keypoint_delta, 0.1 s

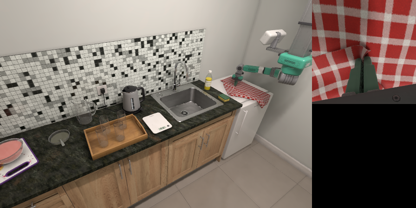R 949 973 1816, 0 100 0, 74 0 -67, 3. Base. Camera 1837, 0 57 82, 100 1 0

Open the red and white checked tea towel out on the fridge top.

R493488501496500501504500496
